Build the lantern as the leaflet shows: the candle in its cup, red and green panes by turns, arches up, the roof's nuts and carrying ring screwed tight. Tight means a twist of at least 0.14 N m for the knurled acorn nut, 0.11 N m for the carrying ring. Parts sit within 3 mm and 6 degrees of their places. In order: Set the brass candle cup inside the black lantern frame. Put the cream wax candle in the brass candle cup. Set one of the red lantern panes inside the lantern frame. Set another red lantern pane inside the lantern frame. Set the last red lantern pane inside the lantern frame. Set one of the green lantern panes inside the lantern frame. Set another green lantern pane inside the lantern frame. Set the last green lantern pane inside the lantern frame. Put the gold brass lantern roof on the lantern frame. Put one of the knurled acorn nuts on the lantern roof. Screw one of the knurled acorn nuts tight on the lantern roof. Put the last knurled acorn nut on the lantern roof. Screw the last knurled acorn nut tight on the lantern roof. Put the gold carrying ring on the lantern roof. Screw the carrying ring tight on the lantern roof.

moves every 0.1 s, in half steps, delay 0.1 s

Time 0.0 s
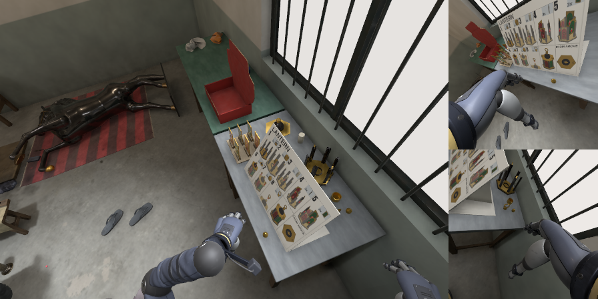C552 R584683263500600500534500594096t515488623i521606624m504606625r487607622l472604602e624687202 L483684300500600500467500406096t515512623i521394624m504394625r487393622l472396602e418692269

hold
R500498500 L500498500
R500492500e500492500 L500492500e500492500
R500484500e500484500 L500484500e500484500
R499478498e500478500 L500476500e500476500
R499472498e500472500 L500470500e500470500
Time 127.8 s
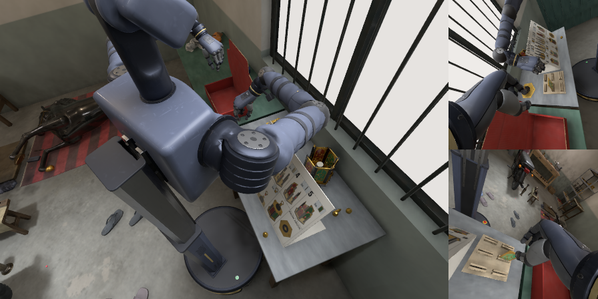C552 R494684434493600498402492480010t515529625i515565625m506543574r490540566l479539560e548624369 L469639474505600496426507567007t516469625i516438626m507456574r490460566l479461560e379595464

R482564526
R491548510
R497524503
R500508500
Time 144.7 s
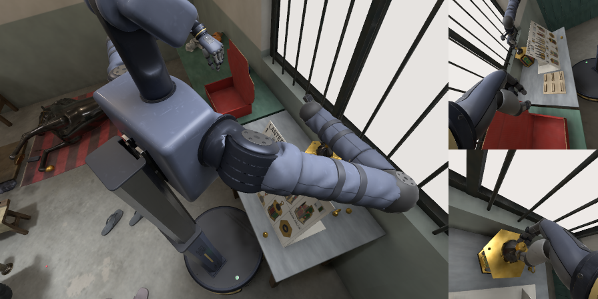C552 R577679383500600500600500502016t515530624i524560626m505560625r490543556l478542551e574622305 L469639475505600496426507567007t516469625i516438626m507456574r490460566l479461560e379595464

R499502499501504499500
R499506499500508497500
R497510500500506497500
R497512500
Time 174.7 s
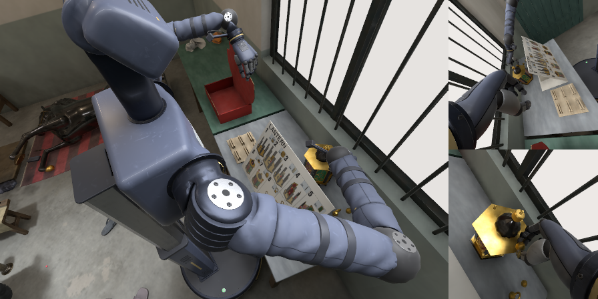C552 R582697368499600500573500568014t514533624i524562625m507561625r490540562l479540556e558623274 L502639450504600494448507585007t516469625i516438626m507456574r490460566l479461560e413595466

R501498503499600497500t503514496l500500498
R502498501499600497500m500495498r500501497l500501498e485534579
R502498501498600499500t503515495l500501498
R502498501500600500500l500501498
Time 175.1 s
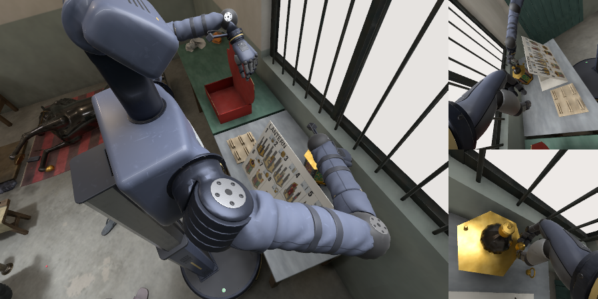C552 R582697368500600500600500504013t514532624i524561625m506560625r490540559l479540553e555632287 L502639450504600494448507585007t516469625i516438626m507456574r490460566l479461560e413595466

R504498502500600500500r499501499e474522592
R502498501497588501500
R502498501497550501500
Rt504515495r500501499l500501499
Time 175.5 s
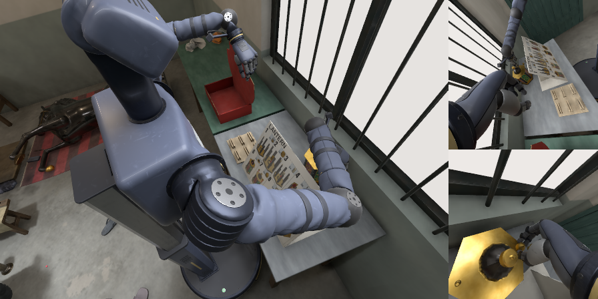C552 R581697368500600500579500438013t513532624i524560625m506560625r490542557l478541551e550637305 L502639450504600494448507585007t516469625i516438626m507456574r490460566l479461560e413595466

R503498499500502500500
hold
hold
hold
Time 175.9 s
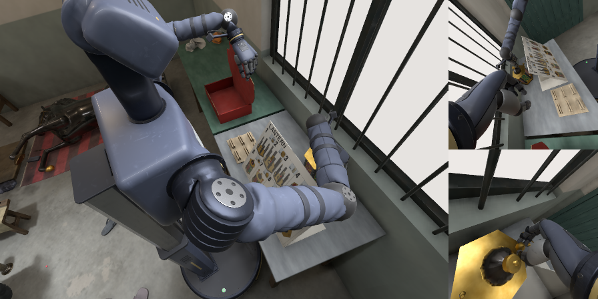C552 R581697368500600500574500433013t513532624i524561625m506560625r490542556l478542551e549637307 L502639450504600494448507585007t516469625i516438626m507456574r490460566l479461559e413595466

R503498499500494500500t503510497i499495498m500497499
R501498498500490500500t501502500i500499500m500499500
R500498500500488500500t500499500i500501500m500501500
R502498501500482500500t500498500i500502500m500503500
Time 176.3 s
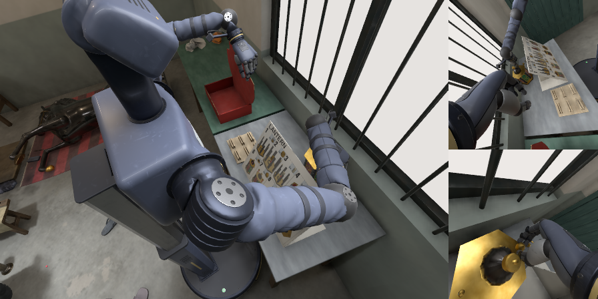C552 R581697368500600500576500435014t514531624i524561625m506560625r490542556l478542551e549637306 L502639450504600494448507585007t516469625i516438626m507456574r490460566l479461560e413595466

R502500501500454500500t500497500i500504500m500504500
R500500500500424500500t500497500i500504500m500504500
R499500497500408500500e528472418
R499500497502404501500i500503500m500502500r500499502l500499502
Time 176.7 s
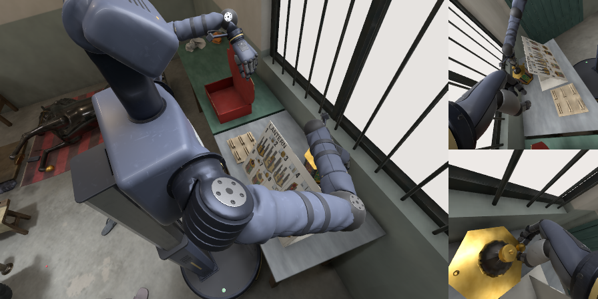C552 R582697368500600500593499463022t514528624i524565626m506564625r490542556l478542551e552636298 L502639451504600494448507585007t516469625i516438626m507456574r490460566l479461559e413595466

R499500497501404503500t501499500i500502500m500502500r500499504l500499503
R498500499499406502500t502505500i500495500m500496500r500498510l501497509e517464426
R498500499500406500500
R498500499502404501500t501505500i500494499
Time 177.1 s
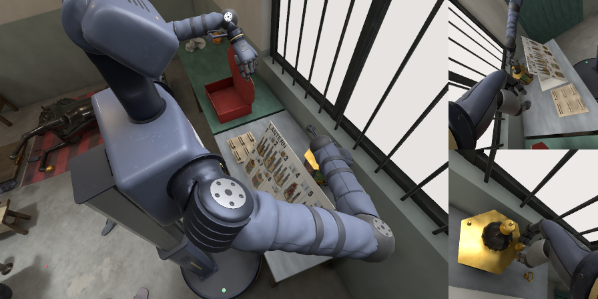C552 R582697368500600499595500531024t514527624i524566626m506566625r490541561l478540555e556628282 L502639450504600494448507585007t516469625i516438626m507456574r490460566l479461560e413595466

R499500497501404503500t500499500i500494500m500496500e515448458
R501500498501412503500t500502499i500497499m500499499e521436483
R503498499502444501500t500508497i499495498m500496498r500500498l500501498
R500498500502484501500t501514496i498492497m500494497r500500497l501500497e506480501
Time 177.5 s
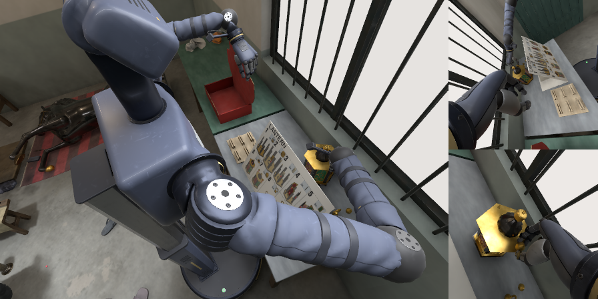C552 R582697368500600499554501584017t515530624i524562626m506562625r490540566l479539560e560618274 L502639450504600494448507585007t516469625i516438626m507456574r490460566l479461559e413595466

R498500499502526501500t501513497i498493498m500495499r500500497l501500497e497508501
R498500499502556501500t500509498i499494498m500497499r500500497l501501497
R500498500500572500500t501509498i499494498r500500497l501500497e489538515
R500500500500586500500t502510497i499493498m500495498r500500497l500500498
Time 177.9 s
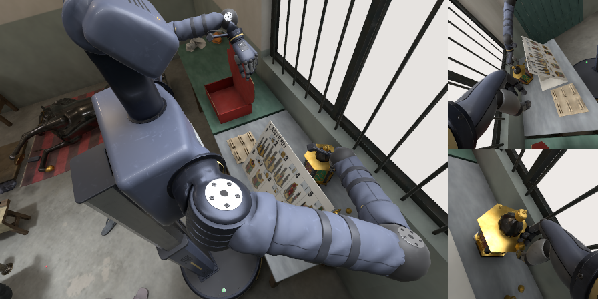C552 R582697368500600500563500578014t514532624i524561626m506561625r490540563l479539556e559619274 L502639450504600494448507585007t516469625i516438626m507456574r490460566l479461560e413595466

R502500501500596500500t502511497r500500497l500500498e489542552
R502500501498600499500r500501497l500500498
R502500501498600499500t503512496i498493498m500495498l500501498e487536580
R502500501498600499500t503514496r500501498l500501498
